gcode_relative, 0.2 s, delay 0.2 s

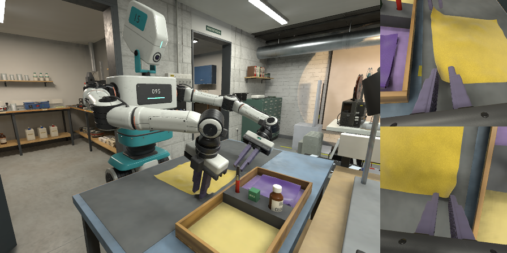R 533 -122 35, -30 17 -94, 95 0 -31, 20. L 531 137 37, -20 -77 -61, -95 0 31, 20. Base. Camera 892 -532 364, -68 70 -20, 72 70 -1

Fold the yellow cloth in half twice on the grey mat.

T1 G91 G1 X-1.5 Y-7.9 Z12.1 A0.4 B-1.3 C0.1 S19.8
T2 G91 G1 X1.8 Y7.8 Z12.7 A2.4 B-1.8 C-0.4 S19.8
